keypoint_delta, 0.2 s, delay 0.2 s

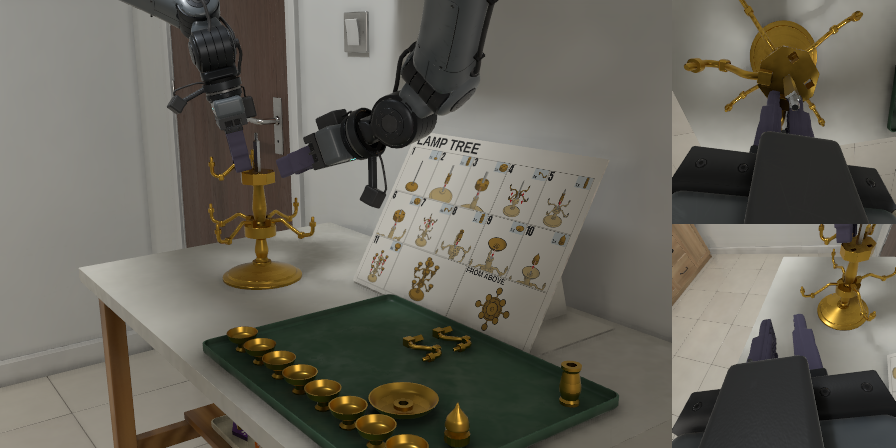R -68 193 1118, -74 38 55, 60 0 80, 22. L -175 231 1368, 19 98 4, 23 0 -97, 11. Base. Camera 450, -1 25 97, 100 2 0

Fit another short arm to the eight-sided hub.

R500500500 L501500500501500490496500510 B500500500
